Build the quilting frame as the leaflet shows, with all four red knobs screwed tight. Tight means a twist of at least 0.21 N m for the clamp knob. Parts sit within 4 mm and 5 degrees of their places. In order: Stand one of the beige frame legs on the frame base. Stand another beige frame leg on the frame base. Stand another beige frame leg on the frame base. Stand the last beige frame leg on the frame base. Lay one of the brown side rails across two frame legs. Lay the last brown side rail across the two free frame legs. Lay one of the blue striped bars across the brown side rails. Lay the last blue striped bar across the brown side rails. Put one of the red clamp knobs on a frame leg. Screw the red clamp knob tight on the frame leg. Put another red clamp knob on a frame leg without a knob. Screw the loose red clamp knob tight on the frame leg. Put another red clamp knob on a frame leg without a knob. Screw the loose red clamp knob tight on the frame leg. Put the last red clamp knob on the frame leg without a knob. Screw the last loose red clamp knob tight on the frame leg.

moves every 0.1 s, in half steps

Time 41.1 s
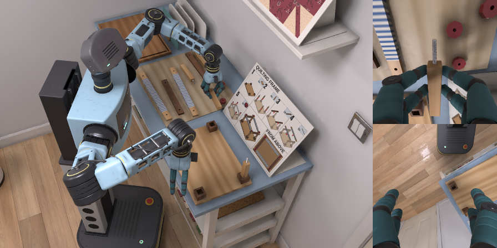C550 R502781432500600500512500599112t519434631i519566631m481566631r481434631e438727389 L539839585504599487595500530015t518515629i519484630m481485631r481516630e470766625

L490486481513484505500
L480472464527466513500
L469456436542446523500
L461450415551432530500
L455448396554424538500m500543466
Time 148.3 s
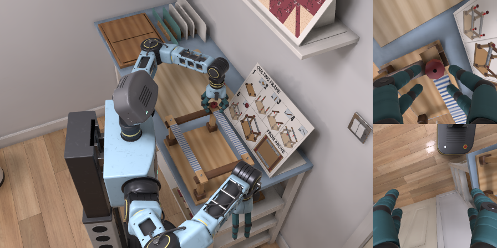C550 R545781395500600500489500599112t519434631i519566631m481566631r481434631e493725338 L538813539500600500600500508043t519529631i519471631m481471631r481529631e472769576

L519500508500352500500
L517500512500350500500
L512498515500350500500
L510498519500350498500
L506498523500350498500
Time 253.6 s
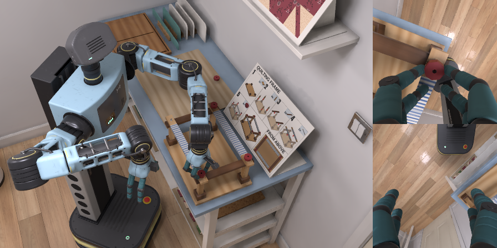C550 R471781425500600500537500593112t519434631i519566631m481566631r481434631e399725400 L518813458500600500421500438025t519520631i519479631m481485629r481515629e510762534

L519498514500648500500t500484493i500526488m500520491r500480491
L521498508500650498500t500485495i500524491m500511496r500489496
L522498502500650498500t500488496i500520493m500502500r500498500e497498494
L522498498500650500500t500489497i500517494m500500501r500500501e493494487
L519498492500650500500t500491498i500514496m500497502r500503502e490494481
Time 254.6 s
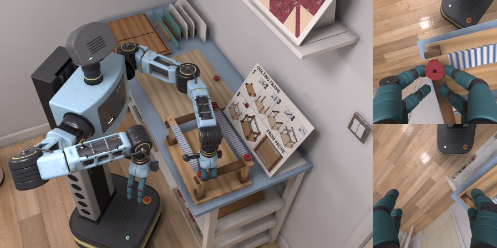C550 R471781425500600500537500593112t519434631i519566631m481566631r481434631e399726400 L525813455500600500495500600026t519520631i519478632m481485630r481515630e507762530

L492498479500650498500t500497499i500505499m500496501r500504501
L488498481500650500500i500504499e481498472
L484498482500650500500t500494499i500508498m500501500r500499500e482496478
L481498486498650500500t500491497i500512496m500506498r500494498e488494481
L477498491498648500500t500490497i500514496m500508497r500492497
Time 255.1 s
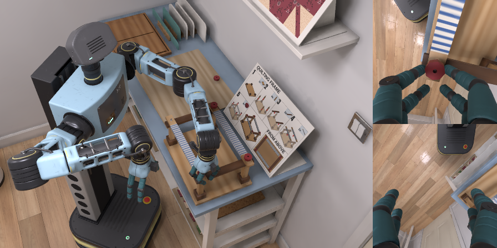C550 R471781425500600500537500593112t519434631i519566631m481566631r481434631e399725400 L523813450499600500586501551025t519520631i519479631m481485629r481515629e504762525

L474498495498650498500t500491497i500512496m500506498r500495498
L474498501500650498500t500493498i500510497m500501500r500499500
L473498505500650498500t500494498i500508497m500497501r500503501
L475498511500648500500t500495499i500507498m500495502r500504502e507498509
L478498516500648500500t500495499i500505499m500495502r500505502
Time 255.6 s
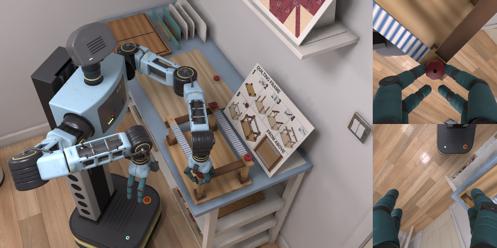C550 R471781425500600500537500593112t519434631i519566631m481566631r481434631e399726400 L519813450500600500590500457026t519521631i519479631m481487629r481513629e505763526

L482498520500648500500i500506499m500497501r500503501
L486498521500642500500t500496499i500505499m500499500r500501500
L490498517500602500500t500499499i500502499m500501499r500499499
Lt500501500i500499500
L497498506500518500500t500503500i500497500m500498500r500502500
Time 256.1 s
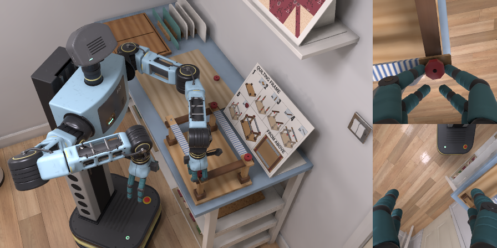C550 R471781425500600500537500593112t519434631i519566631m481566631r481434631e398726400 L516813453500600500525500403028t519522631i519477632m481485629r481515629e507763530

Lt500505500i500495500m500495500r500505500
Lt500509499i500491499m500488501r500512501
Lt500506499i500495499m500489501r500511501
Lr500509502
L500500502500492500500m500495501r500505501
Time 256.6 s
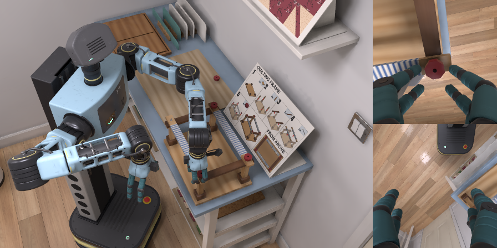C550 R471781425500600500537500593112t519434631i519566631m481566631r481434631e399726400 L516813453500600500524500403043t519530631i519471631m481473630r481527631e507763530

L502500496500452500500t500499501e493494487
L505498489500404500500
L510498485500368500500r500501500
L513498487500354500500
L517498492498352500500e490498485
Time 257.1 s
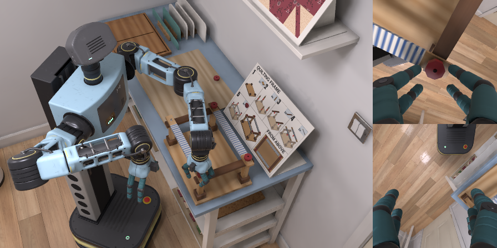C550 R471781425500600500537500593112t519434631i519566631m481566631r481434631e399725400 L518813450500600500584500446042t519529632i519471631m481472631r481529631e505763526

L521498496498352500500e492496485
L522498500498352500500e493494487
L524500505500350500500e493498489
L521498510500350500500e498498496
L519498514500350500500
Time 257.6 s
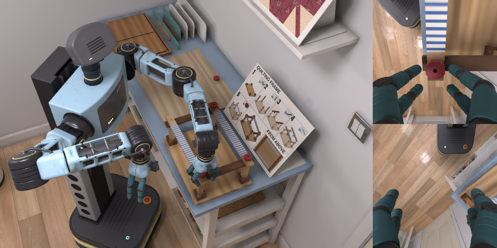C550 R471781425500600500537500593112t519434631i519566631m481566631r481434631e399726400 L523813450500600500587500549042t519529632i519471631m481472631r481529631e504762525

L516498520500350500500
L514498524500350500500
L509498525500350500500
L503500526500352500500e515500526
L497500526498352500500e517496528
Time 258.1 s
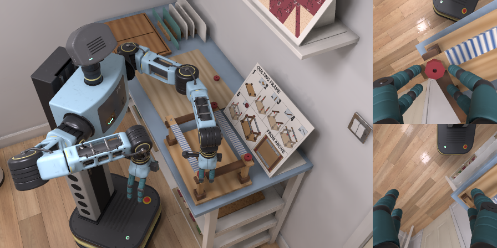C550 R471781425500600500536500593112t519434631i519566631m481566631r481434631e399726400 L525813454500600500507500600042t519529632i519471631m481472631r481529631e506763529

L491500525498352502500e517496528
L487500525500350502500e513502526
L483498522500350502500e510500517
Re502500500 L480498518500350502500
L478498514500350500500
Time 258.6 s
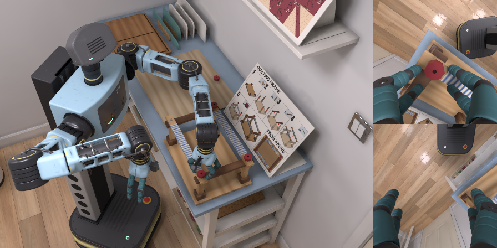C550 R471781425500600500537500593112t519434631i519566631m481566631r481434631e399726400 L523813459500600500410500543042t519529632i519471631m481472631r481529631e510762534

L475496507500350500500
L475500503500350502500
L476500497500350502500
L479500494500350502500
L479500490500350500500
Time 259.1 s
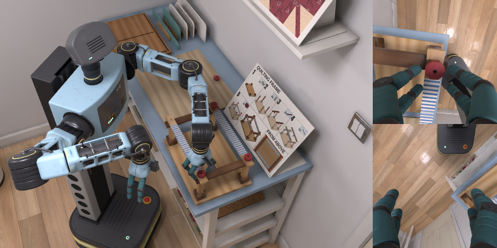C550 R471781425500600500537500593112t519434631i519566631m481566631r481434631e399725400 L518813458500600500420500440042t519529632i519471631m481472631r481529631e510762535

L483498486500358500500e490498481
L487498491500400500500
L492498495500446500500
hold
hold
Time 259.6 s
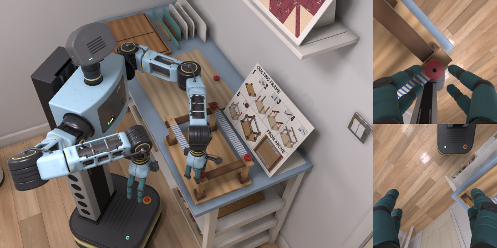C550 R471781425500600500537500593112t519434631i519566631m481566631r481434631e399726400 L516813456500600500465500406042t519529632i519471631m481472631r481529631e509762533

hold
hold
L500500502500498500500t499488499i500511500m500511500r500488500
L500500502498494500500
Lt500494499i500511500m500510500r500490500
Li500501500
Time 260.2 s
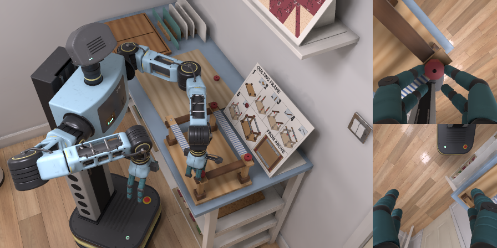C550 R471781425500600500537500593112t519434631i519566631m481566631r481434631e399726400 L516813456500600499467499406027t518521631i519478631m481482631r481518631e509762533

L500500504500498500500t500488496i500517494m500515494r500485494
L500500504500506500500t500476490i500532484m500530484r500470484
L503500508500546500500t500470485i500541475m500536475r500463475
L506498515500594498500t500473487i500538478m500524484r500476484
L512498519500630498500t500475489i500537480m500520488r500480487e507500511
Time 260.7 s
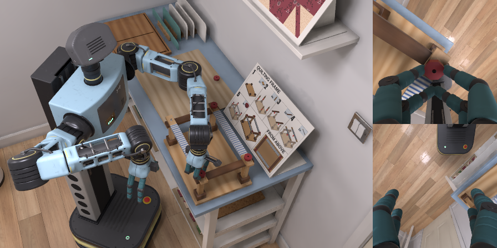C550 R471781425500600500537500593112t519434631i519566631m481566631r481434631e399726400 L517814457500600500439500420023t519518630i519479631m481495626r481505626e509763533

L516498518500644500500t500477490i500534482m500517490r500482489e505498509
L519498514500646500500t500479491i500533484m500516491r500484491e504496504
L521498510500648500500t500480492i500531485m500515492r500485492
L522498504500648500500i500530486m500514493r500486493
L522498498500648500500t500481493i500529487m500513493r500487493
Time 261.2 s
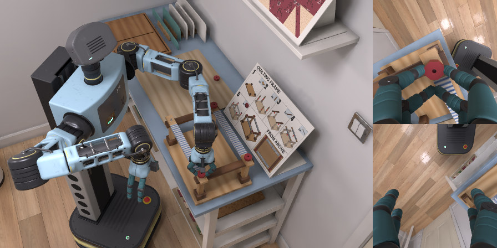C550 R471781425500600500536500593112t519434631i519566631m481566631r481434631e399726400 L521814459500600500401500515023t519518630i519479631m481494626r481505626e510763535

L521498494500648500500t500482493i500528487m500512493e492500483
L519498490498648500500t500482494i500527488m500511494r500489494e490494483
Re504498500 L514498485498648498500t500483494i500526489m500510495r500490495
L510498483498648498500t500484494i500525489m500509495
L506498481500648498500i500524490m500508496r500491495
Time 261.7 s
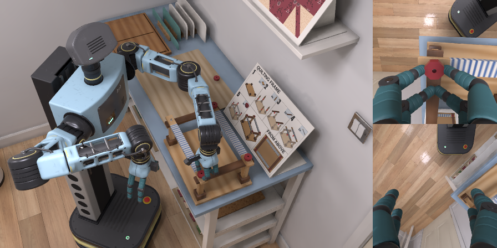C550 R471781425500600500536500593112t519434631i519566631m481566631r481434631e399726400 L525814456500600500466500594023t519519631i519479631m481494626r481506627e508762532

L500498478500648500500t500485495i500523491m500507496r500492496
L494498477500646500500i500522491m500507497r500493496
L490498479498646500500t500486495r500493497
L486498482498648498500i501522492m500506497r500494497
L481498486498648498500i501521492
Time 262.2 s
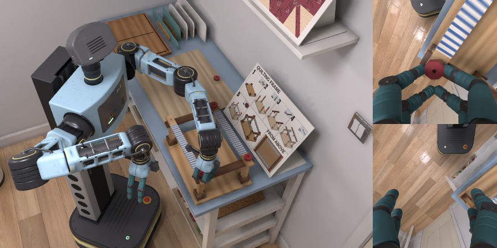C550 R471781425500600500537500593112t519434631i519566631m481566631r481434631e399726400 L525814452500600500558500582024t519519631i519479631m481494627r481506627e505763526

L477498489500648498500i501521492e490494485
L477498493500640500500i501521492m500505497r500495497
L482498498500600500500t499487496
L490498501500554500500
hold
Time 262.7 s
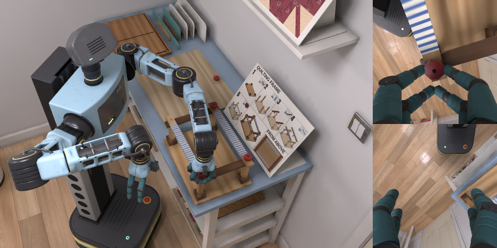C550 R471781425500600500537500593112t519434631i519566631m481566631r481434631e399726400 L521814450500600500600500508024t518519631i519479631m481494626r481506627e504762525

Lt500486495i501522491m500507497r500493497
hold
hold
L489498505500548500500
L481498506500598500500
L477498510500636500500i501521492m500506497r500494497
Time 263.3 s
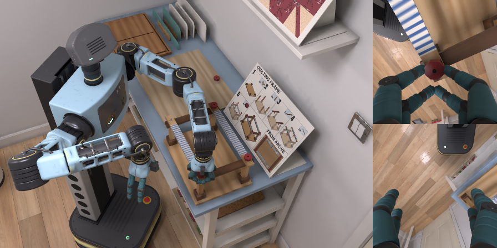C550 R471781425500600500537500593112t519434631i519566631m481566631r481434631e399726400 L520814450500600500599500485024t518519631i519479631m481494627r481506627e504763525

L476498514500648500500e510500517
L480498520500650500500e512494517
L484498520500644500500
L490498517500602500500
L495498511500556500500
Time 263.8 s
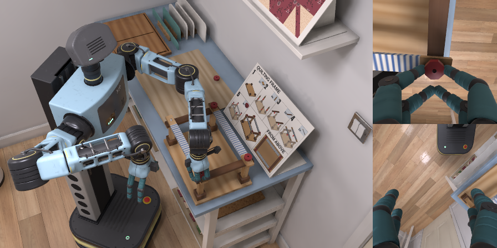C550 R471781425500600500537500593112t519434631i519566631m481566631r481434631e399726400 L516814452500600500539500408024t519519631i519479631m481494627r481506627e507763529

hold
L498498504
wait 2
Lt500493498i501511497m500503499r500497499
Lt500501500i500501500m500499500r500499500
Lt500502500i500498500m500498500r500502500
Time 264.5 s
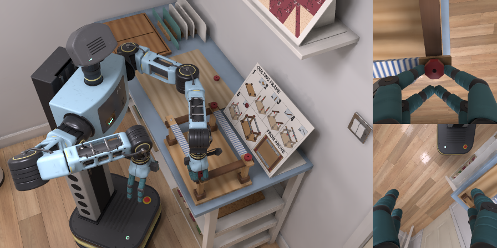C550 R471781425500600500536500593112t519434631i519566631m481566631r481434631e399726400 L516814453500600500532500405026t519520631i519478631m481493627r481506627e507763529

Lt500504500i500496500m500496500r500504500
Lt500510500i500490500m500486502r500516502
Lt500510500i500490500m500483503r500518503
Lt500505500i500496500m500484503r500516503
Lm500489502r500511502
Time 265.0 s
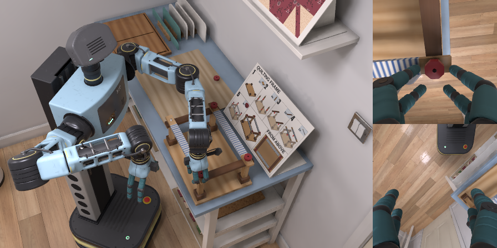C550 R471781425500600500537500593112t519434631i519566631m481566631r481434631e399726400 L516814453500600500532500405045t519530631i519469631m481476630r481524630e507763529

hold
hold
L500498500500476500500m500498501
L505498494500432500500
L509498489500392500500
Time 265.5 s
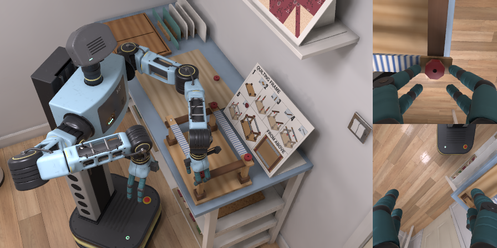C550 R471781425500600500537500593112t519434631i519566631m481566631r481434631e399726400 L517814452500600500544500410043t519529631i519470631m481471631r481528631e506763529

L513498487500370500500r500501500e484498476
L515498490500364500500e486498482
L517498494498364500500e490494483
L518500498498362500500
L520500502498362500500
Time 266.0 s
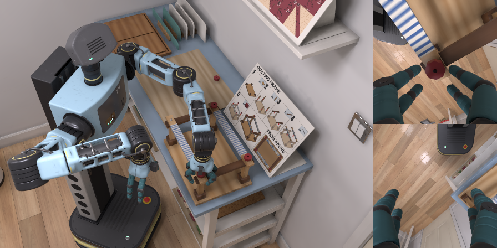C550 R471781425500600500537500593112t519434631i519566631m481566631r481434631e399726400 L520814450500600500600500495043t519529631i519470631m481471631r481529631e504762525

L521496506500362500500
L519498510500362500500
L517498514500362500500e503500506
L514500518500362500500e507496513
L512500521500362500500e510498517
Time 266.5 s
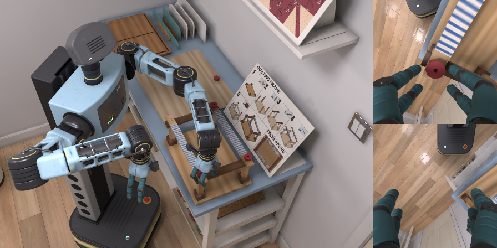C550 R471781425500600500537500593112t519434631i519566631m481566631r481434631e399725400 L524813451500600500565500576043t519529631i519470631m481471631r481529631e505763526

L509500525500362500500e512500517
L503498525500362500500e512500519
L499498526498362500500e516498522
Re502498500 L493498523498364502500
L491498523498362502500
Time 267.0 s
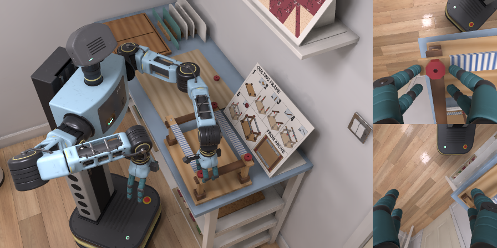C550 R471781425500600500537500593112t519434631i519566631m481566631r481434631e398726400 L525813456501600499462501592043t519529631i519470631m481471631r481529631e508762531

L485498523500362502500
L482500518500362502500
L484500514500386500500
L489500509500430500500
hold
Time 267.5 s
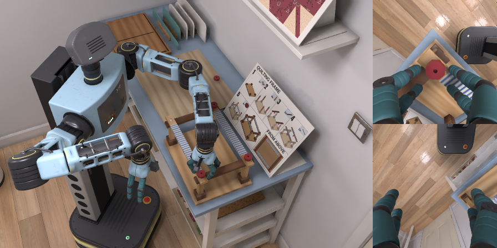C550 R471781425500600500537500593112t519434631i519566631m481566631r481434631e399725400 L523814459501600500407501537043t519529631i519470631m481471631r481529631e510762535

L498498504500492502500
hold
hold
L500500504500510500500t500494500i500506500m500506500r500495500
L500500504500516500500t500488500i500512500m500512500r500489500
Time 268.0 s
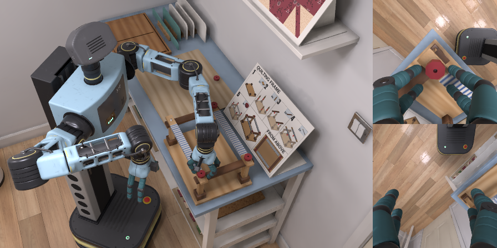C550 R471781425500600500537500593112t519434631i519566631m481566631r481434631e399725400 L523814459500600500407500537038t519527631i519473631m481473631r481527631e510762535

L500500504500516500500t500491500i500509500m500508500r500492501
Lt500491498i500514496m500514496r500486497
Lt500481492i500530486m500529486r500471487
L500500502500508500500t500471484i500544472m500541473r500459473
L504498498500546498500t500472485i500542473m500532478r500468478
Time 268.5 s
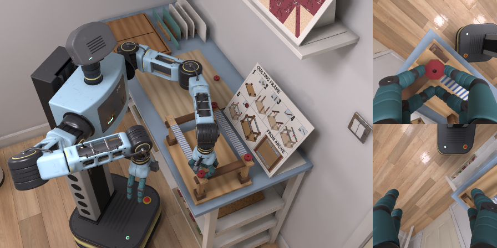C550 R471781425500600500537500593112t519434631i519566631m481566631r481434631e399725400 L523814459500600500410500544023t519519630i519480631m481495625r481505625e510763535

L511498493500588498500t500473487i500541476m500523485r500477485
L513498487500622500500t500475489i500539478m500521487r500479487
L512498485500636500500t500476489i500538479m500520488r500480488
L508498483500640500500t500477490i500536481m500518489r500481489e484498476
L502498480498640500500t500478491i500535482m500517490r500483490e485494474
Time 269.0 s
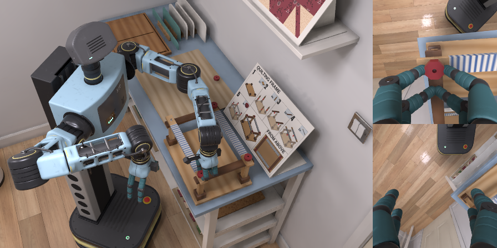C550 R471781425500600500536500593112t519434631i519566631m481566631r481434631e399725400 L525814456500600500477500597023t519519630i519480631m481495626r481506626e508763531

Re502502500 L498498480500640500500t500479491i500534483m500516491r500484491
L494498481500632500500t499480492i500532485m500515492
L493498487500594500500i500531485m500514492r500486492
L494498495498552500500t499481493i500531486m500514493r500486493
L496498500i500530486m500513493r500487493
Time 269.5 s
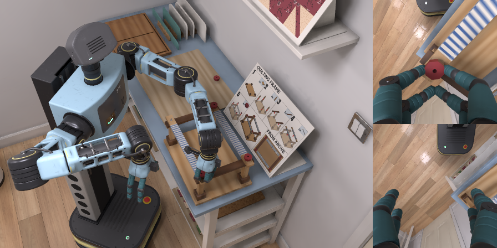C550 R471781425500600500537500593112t519434631i519566631m481566631r481434631e399726400 L525814452500600500547500588023t519519630i519480631m481495626r481506626e505763527

Lt500481493i500529487m500512494
Lt500482493i500528488m500511494r500488494
Lt499483494i500527489m500510495r500489495
L494498499500522500500t499484494i500526489m500509495r500490495
L490498495500558500500r500491495e491494487
L487498493500594500500i501525490m500508496e491494489
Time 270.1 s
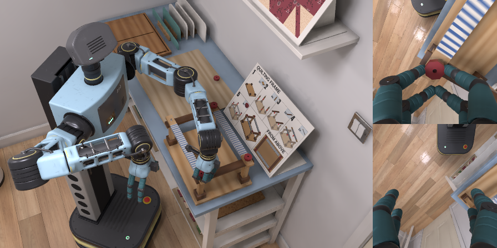C550 R471781425500600500537500593112t519434631i519566631m481566631r481434631e399726400 L525814452500600500557500582023t519520631i519480631m481495626r481506627e505763526

L483498490500614498500t499485495i501524490r500492496e490494485
L483498494500600500500i501524490
L488500499500564500500
L494498501500530500500
Li501523491m500507497
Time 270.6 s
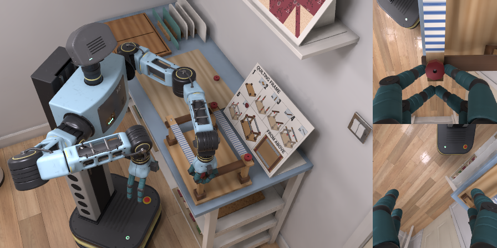C550 R471781425500600500536500593112t519434631i519566631m481566631r481434631e399726400 L522814450500600500593500537024t520520631i519480631m481495626r481506627e504763525

Li501523491r500493497
Lt499485495i501523491m500506497
Lt499489497i501517494m500505498r500495498
Lt500496499i500506498m500502499r500498499
L498494502t500501500i500499500m500499500r500501500
L498480502t500503500i500497500m500497500r500503500
L498462504t499505500i500495500m500495500r500505500
L498444504t499511499i500489499m500482502r500517502
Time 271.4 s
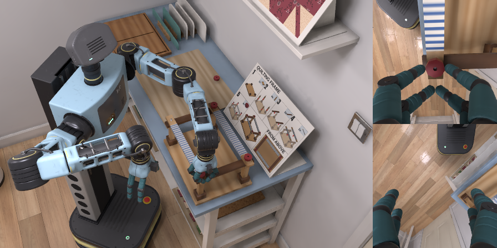C550 R471781425500600500537500593112t519434631i519566631m481566631r481434631e399726400 L522811450500600500593500536031t520524631i519476631m481492627r481509627e503761524

L498438504t499509499i500493499m500481503r500518503
L498454504t499504500i500496500m500483503r500516503
L498474504m500490502
Lm500494501r500505501
Lt500499500
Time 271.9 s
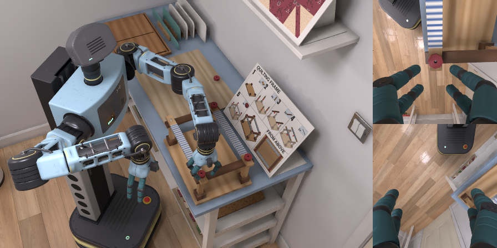C550 R471781425500600500537500593112t519434631i519566631m481566631r481434631e399726400 L522803450500600500593500536045t519531631i519470631m481472631r481528631e503758524

hold
Lr500501500
B497502500
Lr500501500 B490509500
B480519500
B469529499
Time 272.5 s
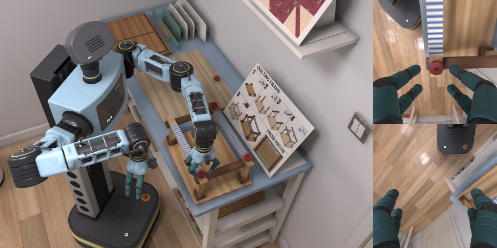C550 R468782431500600501537499593112t519434631i519566631m481566631r481434631e396726405 L520804455500600501593500536045t519530631i519470631m481471631r481530631e501758529

B461536499
B455540500
B453542500
B454542499
B459538499
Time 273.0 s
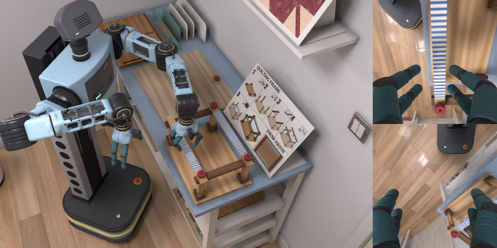C550 R453781460500600500537500593112t519434631i519566631m481566631r481434631e383726432 L505803485500600500593500536045t519530631i519470631m481471631r481530631e487758556

B466532500
B474524500
B485514500
hold
hold
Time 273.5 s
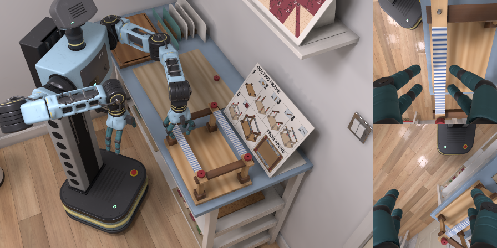C550 R448781472500600500537500593112t519434631i519566631m481566631r481434631e376726446 L499803497500600499593500536045t519530631i519470631m481471631r481530631e480758569

hold
hold
hold
hold
hold
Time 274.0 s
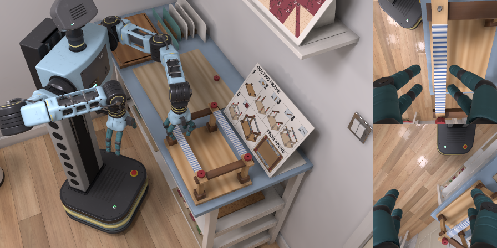C550 R448781471500600500537500593112t519434631i519566631m481566631r481434631e376726446 L500803496500600500593500536045t519530631i519470631m481471631r481530631e481758570

hold
hold
hold
hold
L508498537500474500500
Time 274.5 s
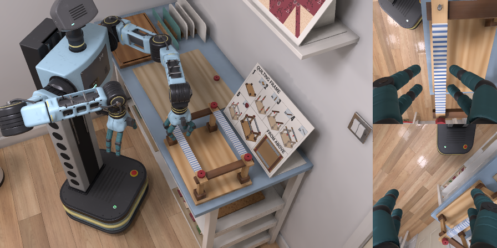C550 R449781471500600500537500593112t519434631i519566631m481566631r481434631e376726446 L500803496500600500593500536045t519530631i519470631m481471631r481530631e480758569

L520498573500448500500
L536502615500418500500
L545506642500402500500e563508638
L549512656500396502500
L549516662500396502500
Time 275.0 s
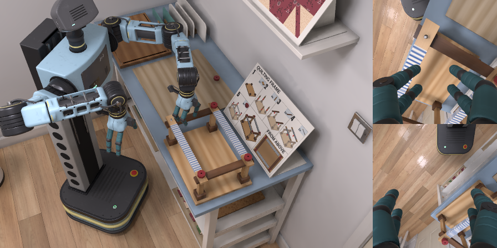C550 R449781471500600501537500593112t519434631i519566631m481566631r481434631e376727446 L508804520501600499556500583045t519530631i519470631m481471631r481530631e492759592

L549522662500398502500
L549526660502400502500
L549530660502404502500e497518636
L549534660502406502500e486514629
L549538660502408502500e474512626
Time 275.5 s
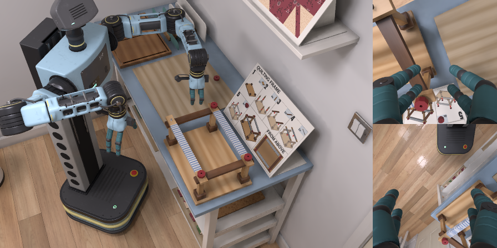C550 R449781471500600500537500593112t519434631i519566631m481566631r481434631e376726446 L519810553501600499488501599045t519530631i519470631m481470631r481530631e494763623

L549542660502410502500e465518621
L547544656502412502500e460518608
L548544654502412502500e455516598
L548548652502412500500e450514589
L548550652502410500500e451512577
